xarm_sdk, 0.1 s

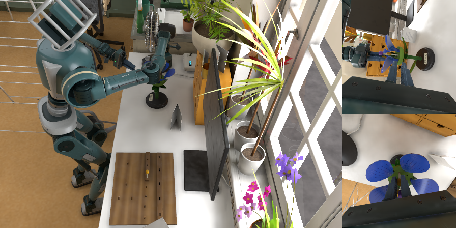R 539 1 976, -1 0 -100, 7 -100 0, 11. L 401 109 945, 54 -80 -24, -14 20 -97, 11. Base. Camera -127 -1315 2111, 35 61 -71, 89 -44 6
right.set_servo_cartesian([539.1, 1.4, 976.4, -179.9, 0.4, 4.1])
right.set_gripper_position(83)
left.set_servo_cartesian([401.5, 109.3, 945.5, -104.0, -0.1, -145.8])
left.set_gripper_position(86)
base.move(0.0, 0.0, 0.0)

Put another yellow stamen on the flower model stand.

right.set_servo_cartesian([538.9, 1.4, 974.9, -179.8, 0.3, 4.2])
right.set_gripper_position(60)
base.move(0.1, 0.0, 0.0)
